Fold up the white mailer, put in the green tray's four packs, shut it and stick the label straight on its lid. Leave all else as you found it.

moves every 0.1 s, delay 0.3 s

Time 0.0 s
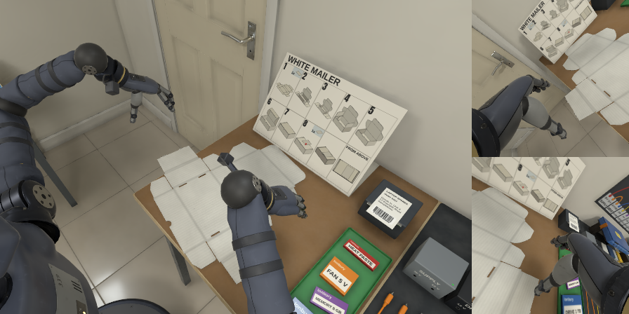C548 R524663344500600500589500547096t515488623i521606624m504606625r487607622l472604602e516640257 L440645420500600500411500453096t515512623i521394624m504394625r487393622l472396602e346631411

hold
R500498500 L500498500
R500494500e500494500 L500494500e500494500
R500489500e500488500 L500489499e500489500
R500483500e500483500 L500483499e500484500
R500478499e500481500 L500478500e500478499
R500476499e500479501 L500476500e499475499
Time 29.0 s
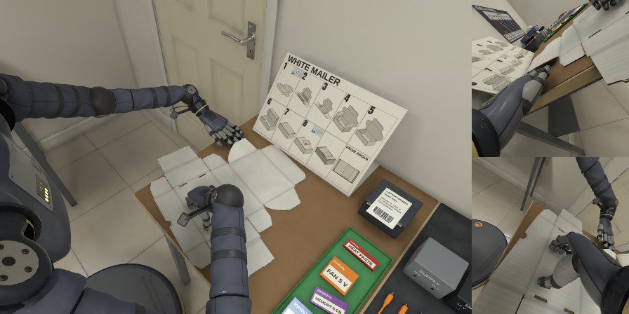C548 R475692362491600496446498584069t515505625i521589626m504588625r488590622l473591608e495643266 L489706444524595480427531561029t556396575i527356597m504347602r483355598l460377585e397646434

Rt501500500 L513500483
Rm498515502 L513500482i501499498m502498498
L509493484501502499500m502498498
Rm498516501 L502479490503505498500i502498497
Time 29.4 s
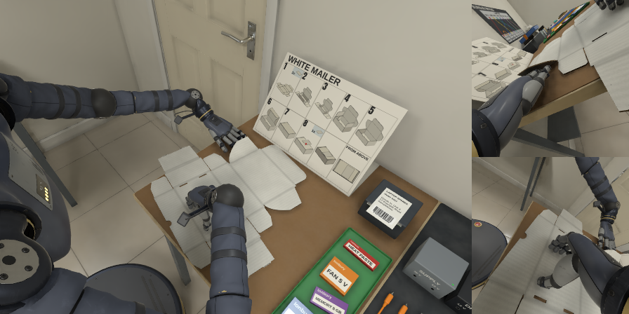C548 R475692362491600497446498584069t516505625i521589626m504588625r488590622l473591608e495643266 L492706439524595481426531560027t556396575i525359600m502349605r483355598l460377585e398646433

Rt500500499 L493470492504508494500i502497496m500499498
Rm498516501 L485470490505511491500t501499498i502496496m500501500
Rt499500500m498517501 L478479486503512490500
Rt499499500 L474490482501512491500t503500497i501499499m500501500
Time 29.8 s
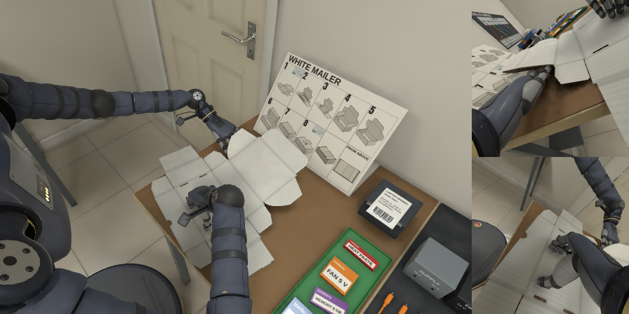C548 R475692362491600497446498584069t516505625i521589626m504588625r488590622l473591608e495643266 L494699433527595483432532566030t554397576i527357597m505346602r483355598l460377585e394647434

L471500480500510494500t503500498m500501500e469506503
Rm499516501 L470505481500506496500t501500500i503500500m500496495e467504503
Rm499517501 L470507481500503498500
L471508481t499500501i504501501
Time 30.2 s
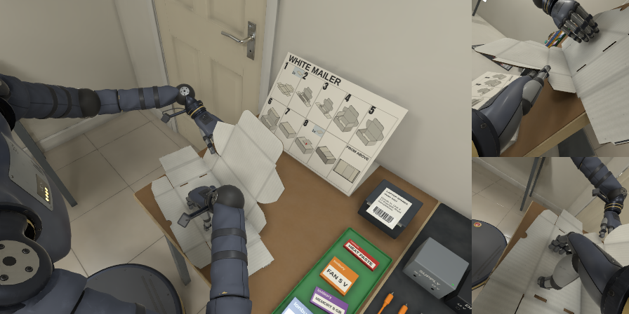C548 R475692362491600497446498584069t515505624i521589626m503589625r488590622l473591608e495643266 L484692425536591481447537576027t556396574i525356596m505352608r483355598l460377585e381649437

Rt499498501 L473512482502501500500t501501500
L474518484504501502500t501500500i505501501m500501500
L475522486506502504500t499500500i506501501
Rt499498500 L479524489509502506500i511502502m500497496
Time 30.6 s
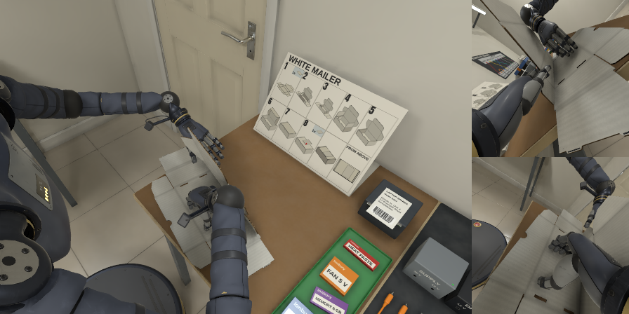C548 R475692362491600497446498584069t515505624i521589626m504589625r488590622l473591608e495643266 L471695418537591481449537577029t556396574i522356596m505349606r483355598l460377585e367650437

Rm500514501 L486519492510502505500i512503503m500494493
L490516494507504504500i518504505m501495493
Rm501514501 Li520507510
Li522505507m503498496
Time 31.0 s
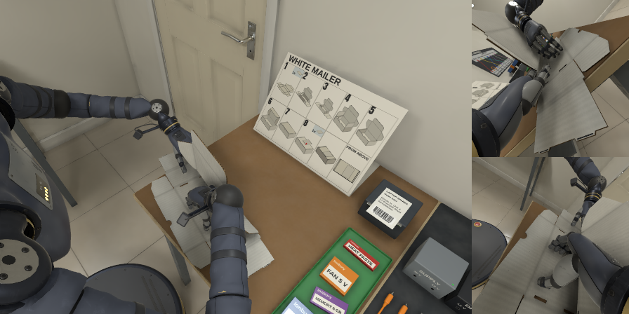C548 R475692362492600497446498584071t515504625i521589626m503591625r488590622l473591608e495643266 L464700415533594488445529578031t555396574i514352589m502349605r483355598l460377585e360649438

Rm501513502 Li523510513m504498496
L501505497503505499500i524511513
L512493502498506495500i526509511m505498496
Rm501512501 L524486510496506494500i525509510m502499497
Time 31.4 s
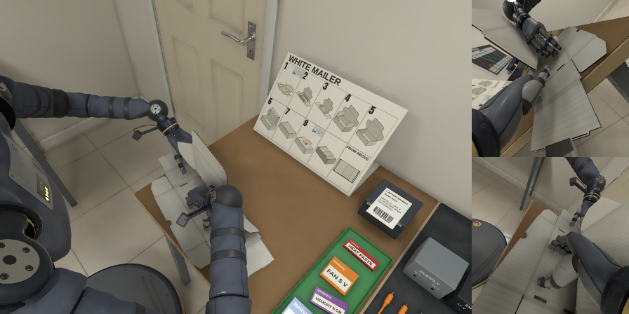C548 R475692362492600497446498584071t515504625i521589626m503591625r488590622l473591608e495643266 L464700415532594487444529577032t555396574i514351587m502347603r483355598l460377585e360650437

Rt499498499 L532485518499505496500i519509509m499499499
L534493526501502498500i513508506m498500499
Rm501511501 L532508532501500500500i504506505
L519513537500499502500i500501500e530494502
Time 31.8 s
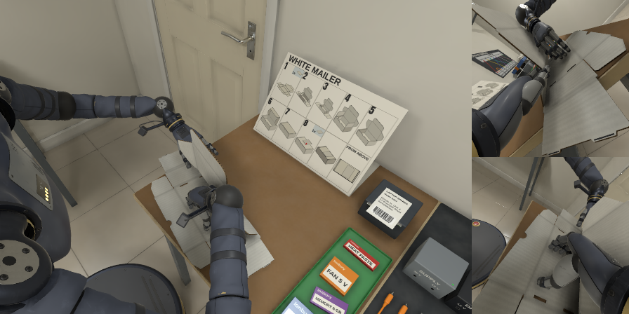C548 R475692362492600497446498584071t516505625i521589626m504591625r488590622l473591608e495643266 L472695418536591479448538577027t555396574i537360599m506348605r483355598l460377585e368651436

Rt498498500m500510501 L498507541500497504500t499500500i496502502m500499499
L481500545500495505500i497497498m500499499
Rm500509502 L473495544499495504500t500500501i494495496m500499498
Rm500509502 L471489536499495505500t501500500i491492493m500498497
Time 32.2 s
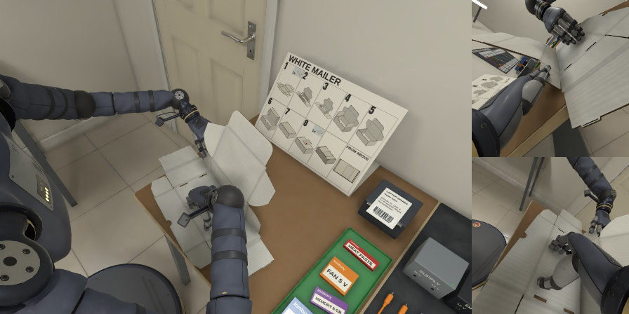C548 R475692362491600497446498584071t516505624i521589626m505592625r488590622l473591608e495643266 L479698432534592480446537576023t556396574i540365604m504351607r483355598l460377585e380649437

Rm500509502 L469483523499493506500i491494495m500498498
R500507499497499500500t497498501m500509502 L467475508499492507500i493497497m500498498
R501497499498499498500 L466469494499492508500m500498498e453477512
R504491502501499495500t499500501m500508502 L470470488498493507500m500498497e457475510
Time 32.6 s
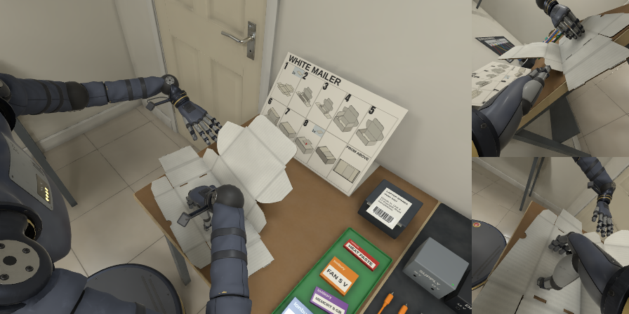C548 R475692362491600497446498584071t516504624i521589626m504591625r488590622l473591608e495643266 L467693447529594481437534570027t555396574i530358598m504351607r483355598l460377585e370644442

R508489508506500490500t501502500m500501500 L476476488498494505500i500499499m500497496
R510491510510500486500t502502500m500492499 L484485492499496503500
R511495510511500485500m500491498 L493493496
R511498511511499485500
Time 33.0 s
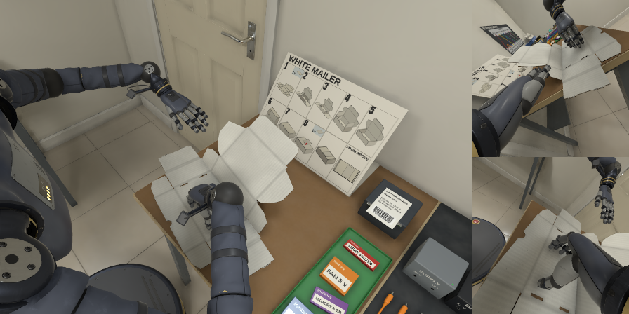C548 R477689363498600500446499584076t513503625i521589626m504599627r488590622l473591608e495642265 L453681444522596483427528562028t556396574i527357597m504350606r483355598l460377585e353635447

R512499511511499485500
R510500511511499485500
R509501510511500486500
R507506508509500488500
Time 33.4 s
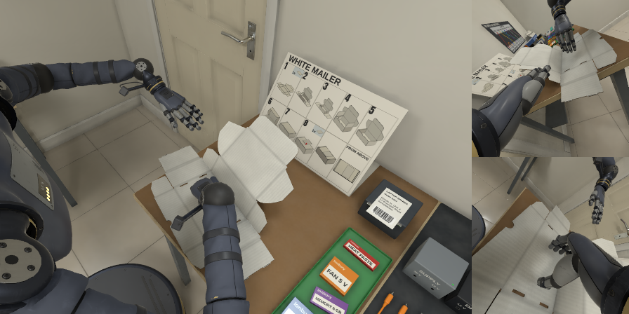C548 R483687369520597516445498583071t515504625i521589626m504590625r488590622l473591608e495642263 L452679443521596483426527561028t556396574i527356596m504350606r483355598l460377585e350633447

R506514505506500492500 L500500500
R503519503503500496500
R501519501
R500514500
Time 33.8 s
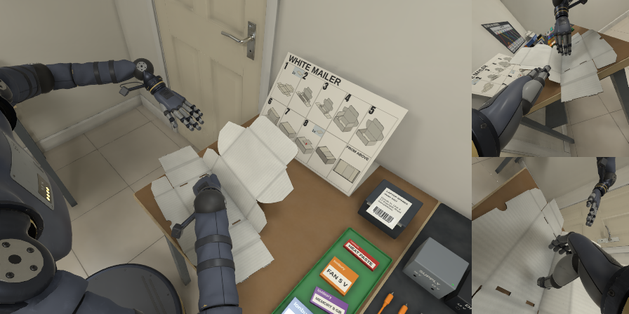C548 R487690372536589528444497583071t515504625i521589626m504590625r488590622l473591608e492645262 L452679443521596483426528561028t556396574i527356596m504350606r483355598l460377585e350633447

R501514498t502502500
Rt504503500i502501500
hold
Rt506504500
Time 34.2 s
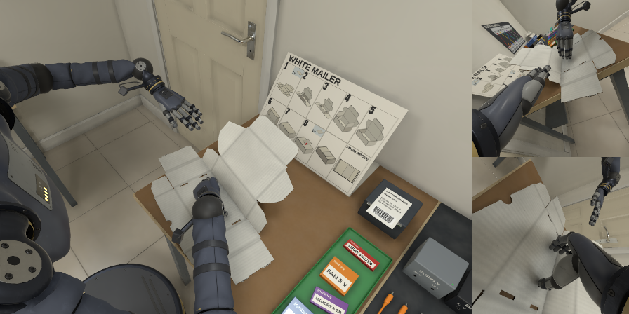C548 R486692373538588530444496583072t511502624i518588625m504590625r488590622l473591608e490647261 L451679442522596483426528561028t556396574i527356596m504350606r483355598l460377585e350633447

Ri503502500
Rt507505501i504501500 Li500501501
Ri504501500 Lt511508505i498505506m500502502r500501502
Rt508505501i504501500 Lt523533521i494516516m499544521r500520515l501508507
Ri505501501 Lt514563539i491526521m500589506r504572519l506540519
Rt508506501 Lt479585545i491527518m502595469r507598484l515574502
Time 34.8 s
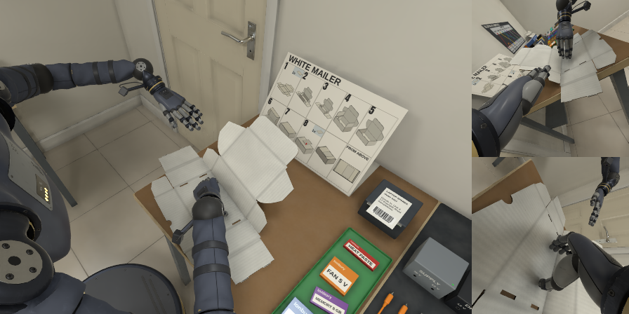C548 R486692373538587530444496583072t512503624i519589625m504590625r488590622l473591608e490647261 L451679442522596483426528561028t556396574i527356597m504350606r483355598l460377585e350633447

Rt509506501 Lt441585529i494523512m502558449r506575454l517571469
Lt449556512m502519463r504532451l505541459
Rt509507501i504501500 Lt467529499l506510471
Lm500501495l504500493
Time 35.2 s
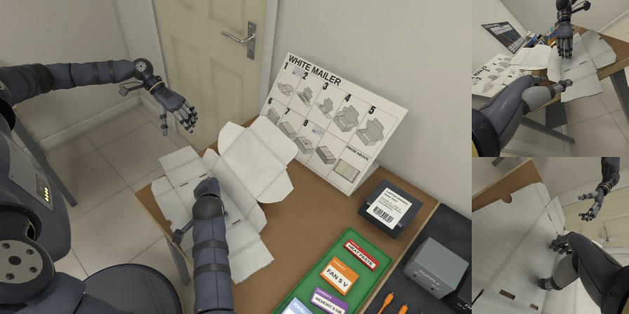C548 R487692373538587530444496583072t513503624i520589625m504590625r488590622l473591608e490647261 L451679443522596483426528561038t562470620i517385620m505449600r488446603l473437599e350633447

Ri504501500 Lt494504498l502500496
Rt509507501
Ll501500498
R500514499t509508501
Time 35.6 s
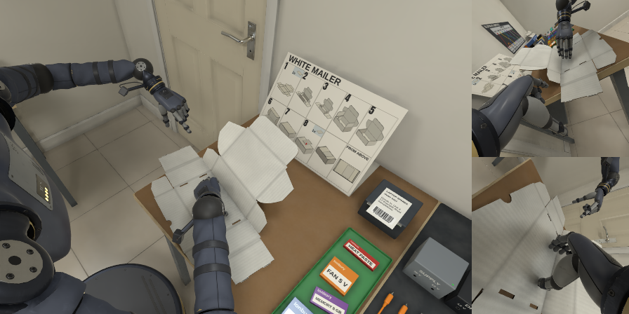C548 R487692373538587530444496583072t514503624i521590625m504590625r488590622l473591608e490647261 L451679443522596483426528561071t517512623i515394623m506457575r490460566l478462562e350633447

hold
Rt510508501i504500501
hold
Rt510509500
hold
Ri503500500
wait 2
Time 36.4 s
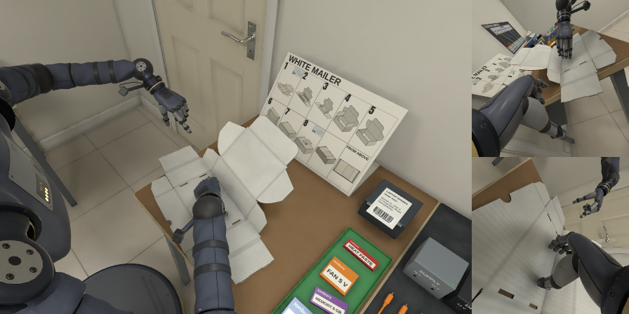C548 R487692373538587530444496583071t515503624i522590626m504590625r488590622l473591608e491647261 L451679443522596483426528561072t515512622i515394623m506457574r490460566l479461560e350633447

hold
Rt510510500i503499500
hold
hold
Rt510510501i502499500
Ri502498500
Rt510511501
Ri502498501
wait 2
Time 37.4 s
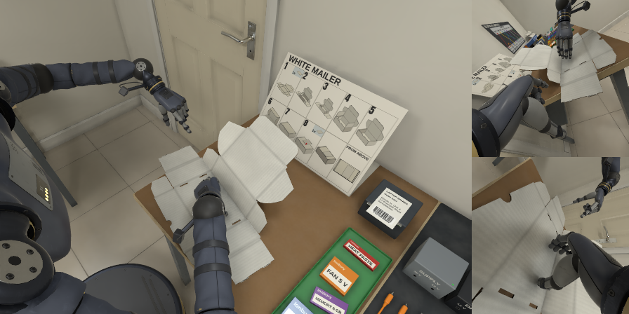C548 R487692373539587530444496583072t515503624i521590625m504590625r488590622l473591608e491647262 L451679443522596483426528561072t515512622i515394623m506457574r490460566l479461560e350633447

hold
Rt511512500
hold
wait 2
Ri502497500
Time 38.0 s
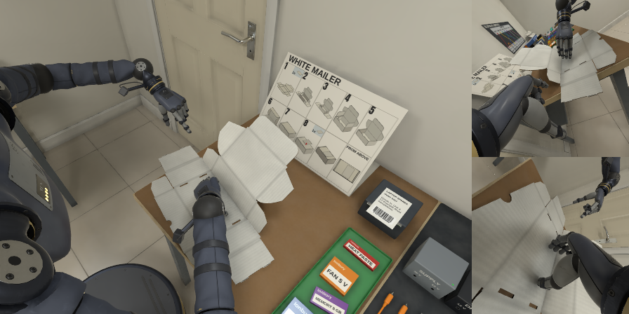C548 R487692373539587530444496583071t515504624i521590625m504590625r488590622l473591608e491647261 L451679443522596483426528561072t515512622i515394623m506457574r490460566l479461560e350633447

Rt511512500
Ri502497501
Rt511513500
hold
hold
Ri502496500
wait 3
L503502494500496502500t500497501i500503501
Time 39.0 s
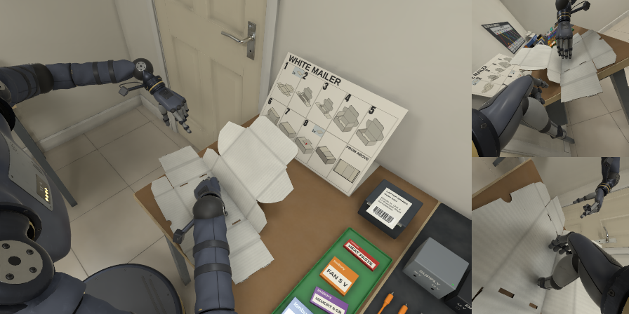C548 R487692373538587530444496583071t515504624i521590625m504590625r488590622l473591608e491647261 L451679443522596483426528561072t515512622i515394623m506457574r490460566l479461560e350633447

Rt512514500 L505502485501491504500t500490502i500510502
L506503476502487506500t500486503i500513503m500500499r500500499l500499499
L508503471503484507500t500493501i500506501m501500500r499500500l500499500
Ri501495501 L509502468503483508500t500495500i500504500r499500500
L509501468503482508500t500496499i500505498r500500501
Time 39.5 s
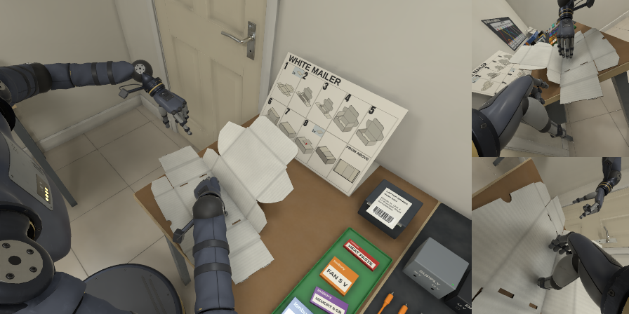C548 R487692373539587530444496583071t515504624i521590625m504590625r488590622l473591608e491647261 L452679438519597486420524555062t515506624i515401625m506457574r490460566l479461560e348632447

L508502468503482507500t500492495i500510491
L507503468502482506500t500489488i500512485m499500500
L506503469502481506500t501488489i500508493r500500499
L504503469502481505500t501488497i501509499m500500497r500500497l500500498
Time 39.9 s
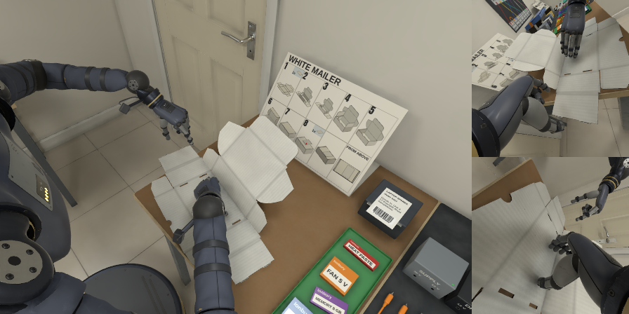C548 R487692373538587530444496583071t515504624i521590626m504590625r488590622l473591608e491647261 L454680426511599493408513537051t515499624i515408625m507457574r490460566l479460560e349631448

Rt512515500i502495500 L501503469501481504500t500499496i501502494m500499500r500500499l500501500
L499503470500480503500t498500494m500500501r500500501
L498503470500480502500t499502493l500500501
L497503469500480502500t500501495
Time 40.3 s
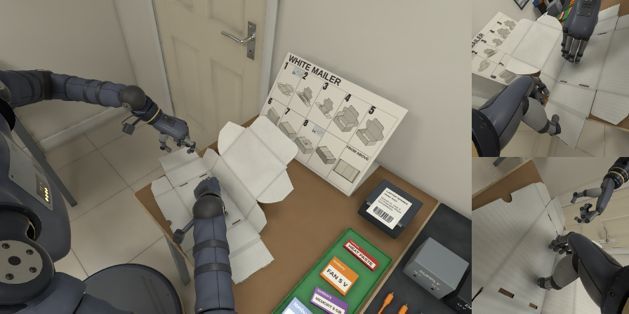C548 R487692373538587530444496583071t515504624i521590626m504590625r488590622l473591608e491647261 L456681413504600499401505511030t516484614i515421615m506457573r490460565l479460559e355639445

L497504468500481502500
L497505467501481501500t501500499
Rt513515500 L497506464501481500500
L498506460502481498500
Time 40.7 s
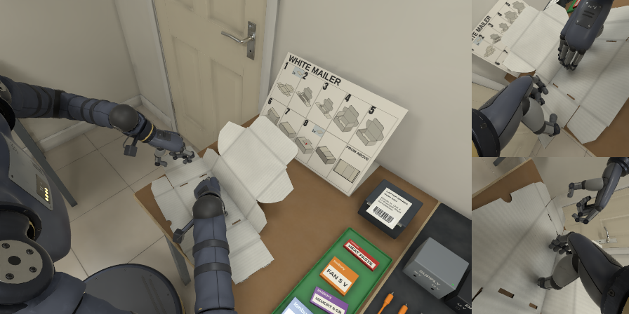C548 R487692373539587530444497583071t515504624i521590625m504590625r488590622l473591608e491647262 L454681397501600500402501479030t515484607i516422608m506457574r490460566l478461560e364655433

Rt513516500i502494501 L498508456503481496500
L498509454504482495500
L499508460503486496500
L500506470503490497500
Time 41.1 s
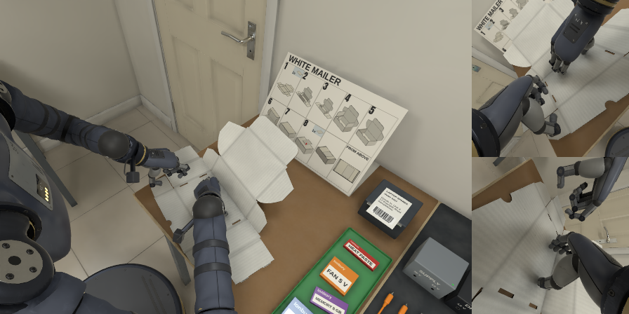C548 R487692373539587530444497583071t515504624i521590625m504590625r488590622l473591608e491647262 L452683381504600502412504452030t516484607i516422608m506457574r490460566l478461560e373668415

L500504485502494498500
L501502496
Ri502493500
hold
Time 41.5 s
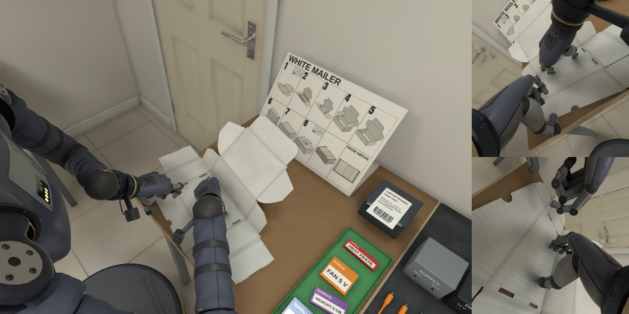C548 R487692373539587530444496583070t515504624i521590626m504590625r488590622l473591608e491647262 L451686365509599508423512437030t516484607i516422608m506457574r490460566l478461560e378674400

hold
hold
hold
Ri501493501 L501501502
hold
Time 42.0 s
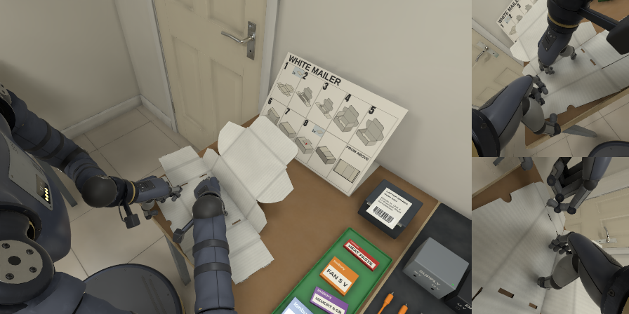C548 R487692373539587530444497583070t515504624i521590625m504590625r488590622l473591608e491647262 L451686365509599508424512436030t516484607i516422608m506457574r490460566l478461560e378674400

hold
Ri501493500
hold
L501506501
L502515500499500500500
Rt512515500 L502520499
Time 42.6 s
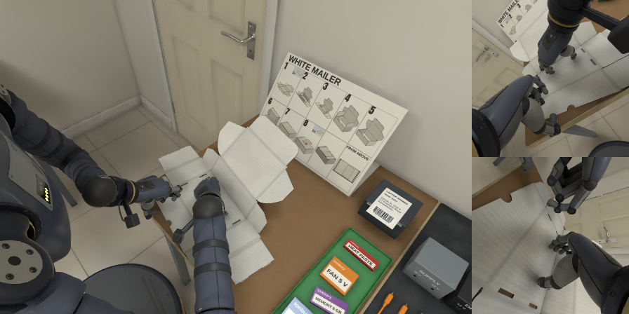C548 R487692373539587530444497583070t515504624i521590625m504590625r488590622l473591608e491647262 L451686365509599508424512436030t516484607i516422608m506457574r490460566l478461560e378674400

Ri501492501 L502519500
L503517501
Rt512514500 L503516502
L503513502
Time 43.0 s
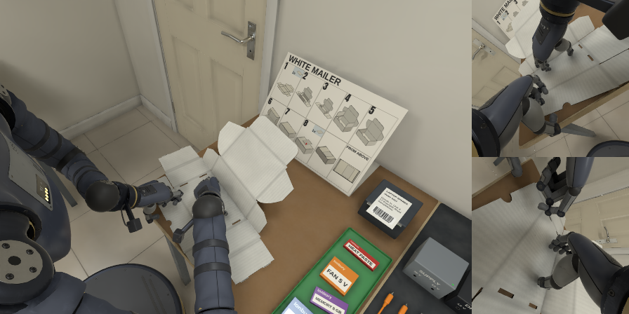C548 R487692373539587530444497583070t515504624i521590625m504590625r488590622l473591608e491647262 L451692365509599507424512436030t516484607i516422608m506457574r490460566l478461560e375674400

L502507503
Ri502492500 L502506503
L502506503500500500500
hold
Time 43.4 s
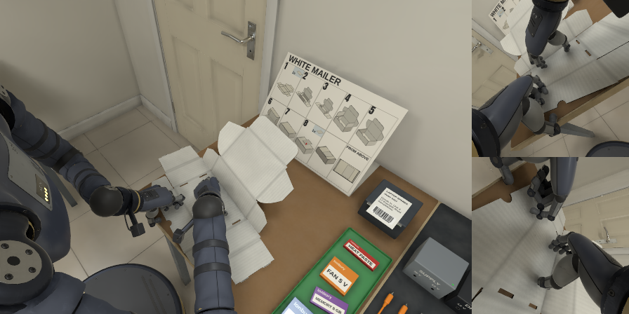C548 R487692373539587530444497583070t515505624i521589626m504590625r488590622l473591608e491647262 L452696365509599507424511436030t515484607i516422608m506457574r490460566l478461560e373674400

Lt501501501
hold
L505506505
Rt511513500 L509506508
L513506510t501501500
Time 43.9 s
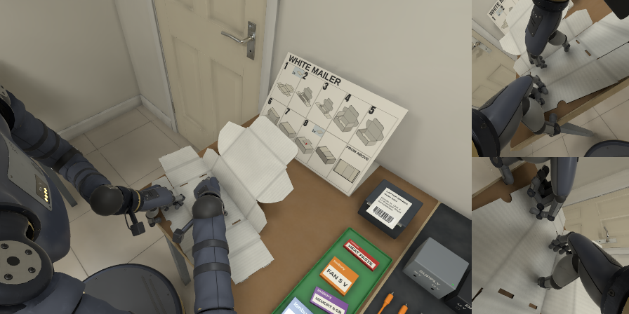C548 R487692373539587530444497583070t515504624i521589625m504590625r488590622l473591608e491647262 L452697365509599506424511436030t516484607i516422608m506457574r490460566l478461560e373674401

L516506511t501500500
L514506510
L510507508
L509503508t503497499
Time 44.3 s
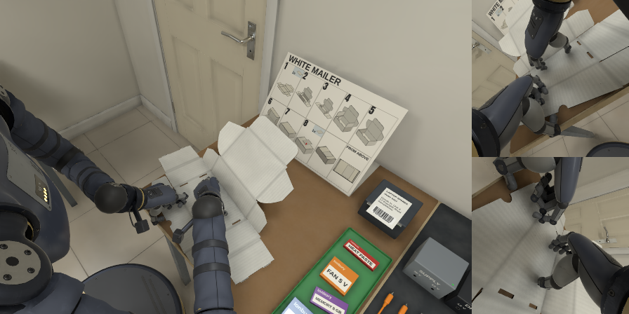C548 R487692373539587530444497583070t515504624i521589625m504590625r488590622l473591608e491647262 L455696367509599506423510436032t515486607i516422608m506457574r490460566l478461560e375674401

L508497508t503495499
Ri502493501 L509489508
L511482508502499497500t502493498
L513479508502499497500t503492497e514496504
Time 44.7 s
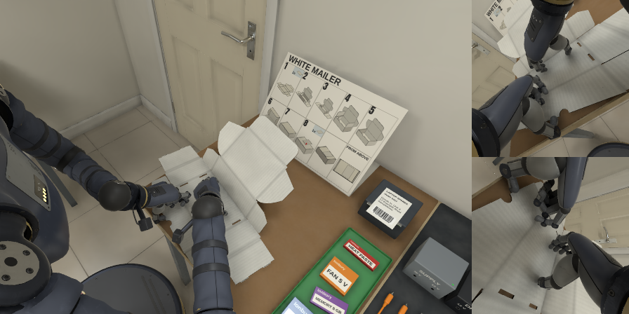C548 R487692373539587530444497583070t515504624i521589625m504590625r488590622l473591608e491647262 L456696367508600506423510437035t515489609i516422608m506457574r490460566l478461560e376674401

L512480507502499497500t500498499e514496505
Rt511511500 L502488504503500496500t499501500
Ri503494500 L482504496504500496500
L472518496504499497500t499502500
